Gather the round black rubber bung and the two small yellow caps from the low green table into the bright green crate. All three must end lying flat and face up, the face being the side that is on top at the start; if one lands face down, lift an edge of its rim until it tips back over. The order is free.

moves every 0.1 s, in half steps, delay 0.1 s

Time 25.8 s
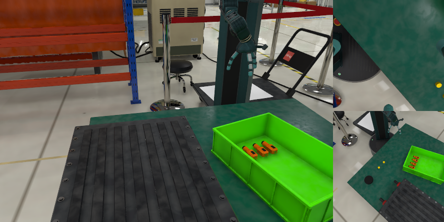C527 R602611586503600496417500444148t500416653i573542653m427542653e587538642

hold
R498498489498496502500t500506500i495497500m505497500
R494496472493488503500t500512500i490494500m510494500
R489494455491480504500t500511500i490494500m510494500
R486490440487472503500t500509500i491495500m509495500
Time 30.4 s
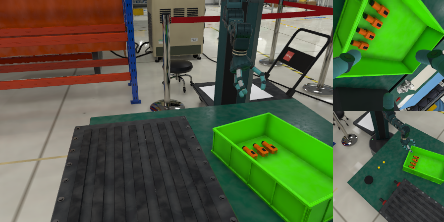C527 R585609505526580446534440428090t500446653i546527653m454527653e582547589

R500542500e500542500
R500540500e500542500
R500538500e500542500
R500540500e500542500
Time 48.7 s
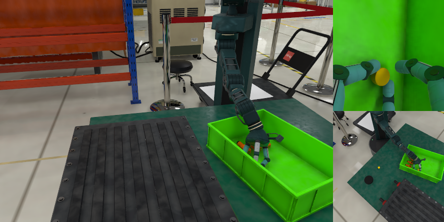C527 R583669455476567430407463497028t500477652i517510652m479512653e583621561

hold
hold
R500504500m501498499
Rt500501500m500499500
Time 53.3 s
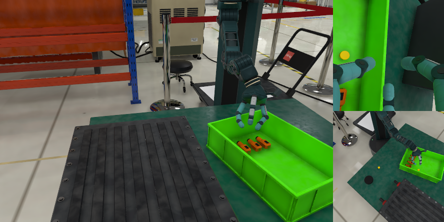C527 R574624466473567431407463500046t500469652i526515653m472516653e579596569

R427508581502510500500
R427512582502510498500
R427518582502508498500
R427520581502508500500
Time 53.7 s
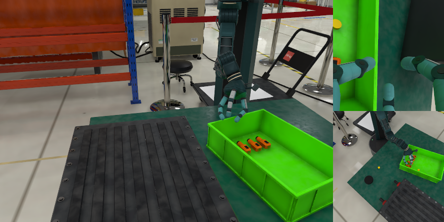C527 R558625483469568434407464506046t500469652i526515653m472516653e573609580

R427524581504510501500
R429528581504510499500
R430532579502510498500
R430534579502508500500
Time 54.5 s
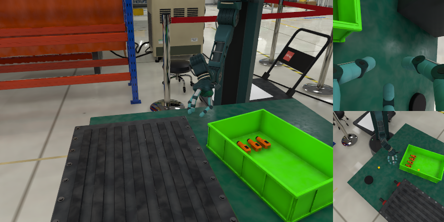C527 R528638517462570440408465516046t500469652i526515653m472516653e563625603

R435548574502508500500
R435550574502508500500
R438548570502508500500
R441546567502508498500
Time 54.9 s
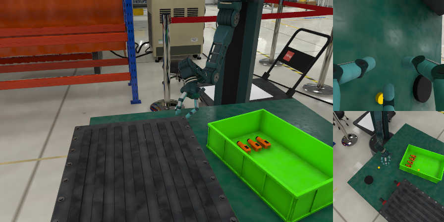C527 R514648533459571443409465521046t500469652i526515653m472516653e561629614

R451538555502508498500
R465528539
R481516522
hold
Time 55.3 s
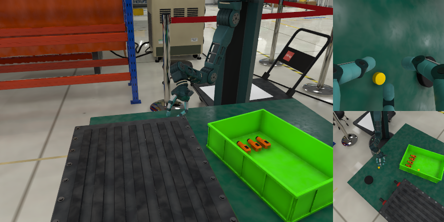C527 R503656545458572445409466525046t500469652i526515653m472516653e560631620

hold
hold
R481510502
R464524507
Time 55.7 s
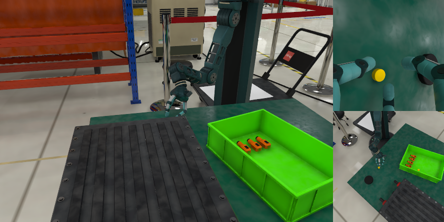C527 R503657546457572446410465525046t500469652i526515653m472516653e560631621

R461540508
R470546506
R485544503
R496536501
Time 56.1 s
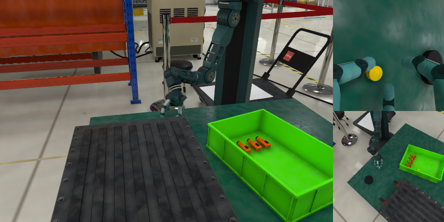C527 R495664547457572446410465525046t500469652i526515653m472516653e556630621

R500522502
hold
R500500500
hold
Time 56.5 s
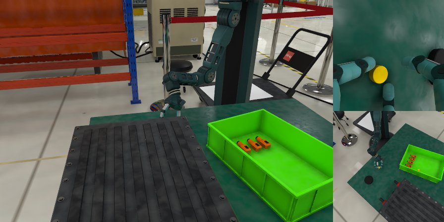C527 R495669547457572446410465525046t500469652i526515653m472516653e557630621

hold
R500502500
R500504500
hold
R500504500
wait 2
Rt500505501i495497500m506497500
Rt500510501i490494500m510494500
Rt500512500i489494500m511494500
Rt500502499i497498499m503498499
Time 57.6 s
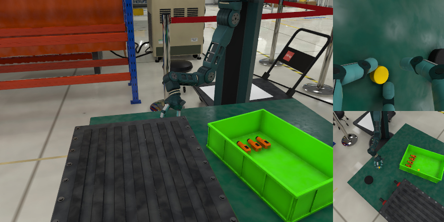C527 R495670547457572446410465525035t500475653i522513653m477513653e557630621

Rt500501499i499500499m502499498
hold
hold
hold
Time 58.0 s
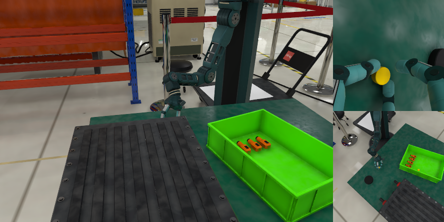C527 R495670547457572446410465525028t500477653i518510652m479512652e557630621

hold
hold
R500492500
R500478500
R500464500
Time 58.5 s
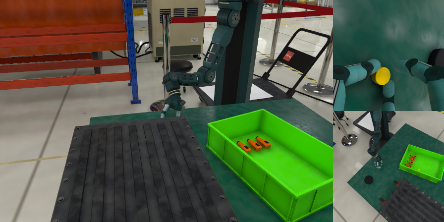C527 R495669547457572446410465525028t500477653i518510652m479512652e557630621

R500458500
R500464500
hold
hold
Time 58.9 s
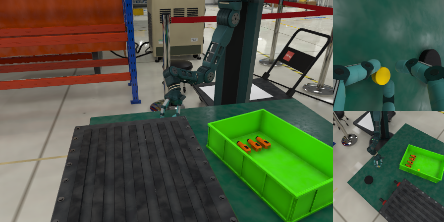C527 R495662547457572446410465525028t500477653i518510652m479512652e556630620

hold
R500500500
R502498498
R516486485
R533474470
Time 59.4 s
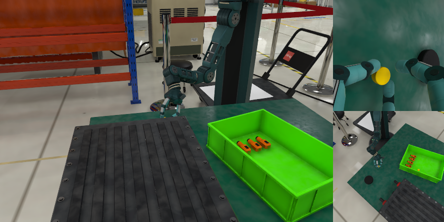C527 R495661547457572446410465525028t500477653i518510652m479512652e556630620

R550460456500498500500
R561454446500496500500
R566452439500496500500
R571452436500496498500
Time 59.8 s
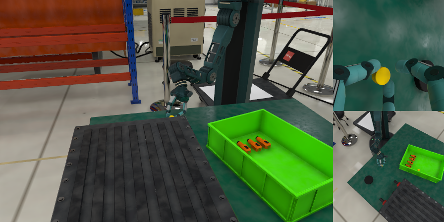C527 R504653539458572445409465524028t500477653i518510652m479512652e558629616

R572454434500496498500
R574454432500496500500
R576460432500496500500
R576460432500496500500
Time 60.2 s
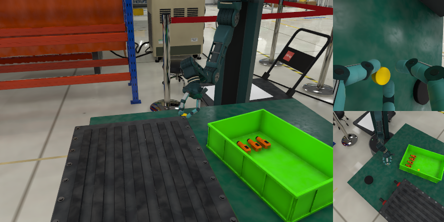C527 R520644525460573445409465521028t500477653i518510652m479512652e561627607

R576464431500494498500
R577466429
R577470429500496500500
R576472431500496500500
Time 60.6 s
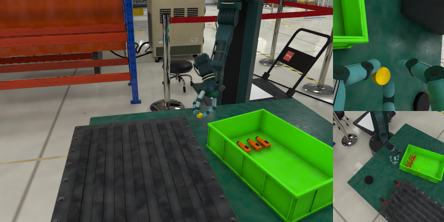C527 R536636510462573444408466518028t500477653i518510652m479512652e566622596

R579474429500494500500
R579476429
R581480429500496498500
R581482427500494498500
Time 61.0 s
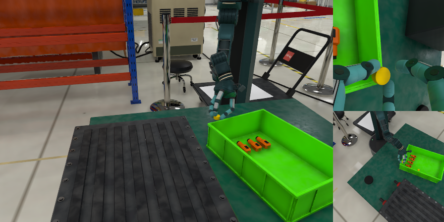C527 R553630495463574443407465516028t500477653i518510652m479512652e572615585

R581484427
R579488429498496500500
R581490427498494500500
R579492427500494498500
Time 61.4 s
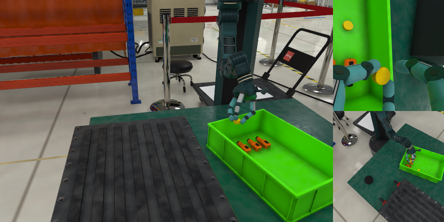C527 R570627479465574443407466513028t500477653i518510652m479512652e580605575

R579494429
R572496434500496500500
R556498449498496500500
R538496465498496500500
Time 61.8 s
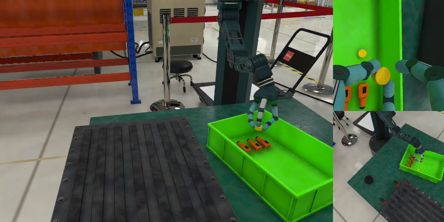C527 R587626465467575442406466510028t500477653i518510652m479512652e588589565

R518498483
R506498493
hold
hold
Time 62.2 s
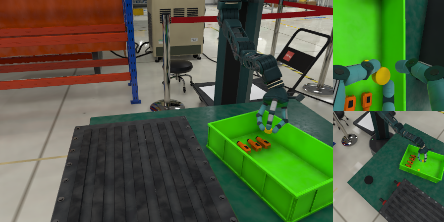C527 R592626460468574441406466509028t500477653i518510652m479512652e591580561

hold
hold
R500504502
R500512500e500510500
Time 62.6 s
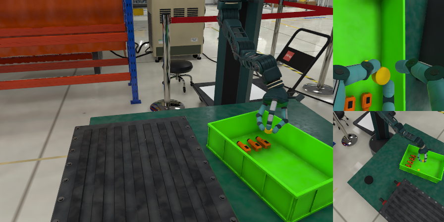C527 R592626460468574441406466509028t500477653i518510652m479512652e591580561

R500524500e500520498
R500534500e500530498
R500546500e500536500
R500546500e500538500
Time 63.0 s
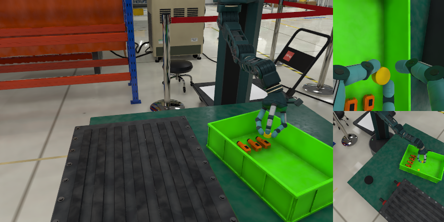C527 R592632460468574441406466508028t500477653i518510652m479512652e591584561

R500538500e500536500
R500532500e500534500
R500532500e500532498
R500534500e500534498
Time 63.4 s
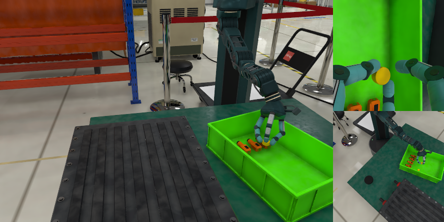C527 R592640460468574441406466508028t500477653i518510652m479512652e591591561

R500534500e500536498
R500534500e500536500
R500536500e500536500
R500536500e500536500
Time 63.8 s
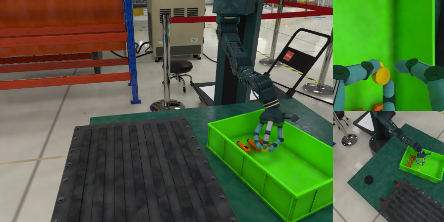C527 R592648460468574441406466508028t500477653i518510652m479512652e591599561

R500536500e500536500
R500534500e500536500
R500536500e500536500
R500534500e500536500
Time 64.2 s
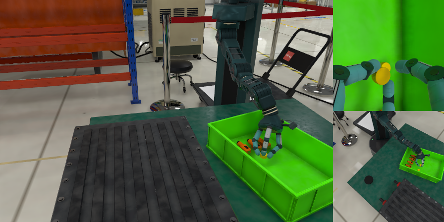C527 R592656460468574441406466508028t500477653i518510652m479512652e591607561

R500534500e500536500
R500534500e500536500
R500536500e500536500
R500536500e500536500
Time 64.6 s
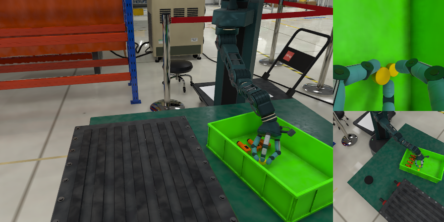C527 R592663460468574441406466508028t500477653i518510652m479512652e591614561

R500530500e500536500
R500518500e500532500
hold
hold
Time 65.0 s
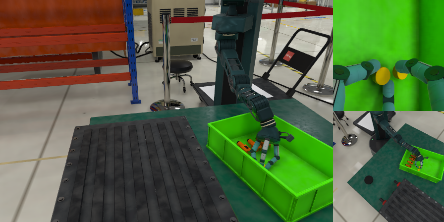C527 R592669460468574441406466509028t500477653i518510652m479512652e591622561

R500500502
hold
hold
Rm501499500
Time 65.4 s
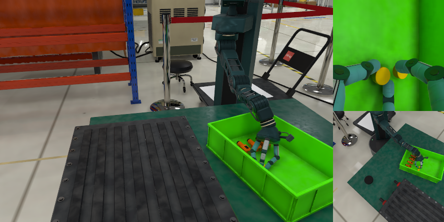C527 R592668460468574441406466508028t500477653i518510652m479512652e591623561

R500502500t500501500m501500500
Rt500499500i501500500m499500500
R500498500t500498500i502501500m499501500
Rt500497500i503501500m498501500
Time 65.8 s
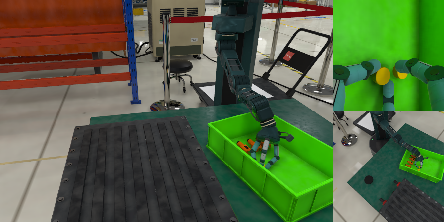C527 R592669460468574441406466509029t500477653i518510652m478512653e591623561

R500496500t500496500i503502500m498501500
R500496500t500493500i507504500m494503500
R500496500m496502500
Ri505503501
